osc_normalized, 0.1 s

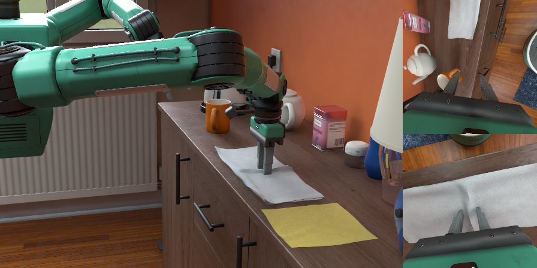R 659 -124 814, -1 0 -100, 1 100 0, 31. L 503 164 958, 47 -2 -88, -88 3 -47, 50. Camera 137 -1395 1296, 26 92 -28, 96 -27 1

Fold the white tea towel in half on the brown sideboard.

[0.000, 0.000, 0.000, 0.000, 0.000, 0.000, 0.56, 0.000, 0.000, 0.000, 0.000, 0.000, 0.000, 0.09]
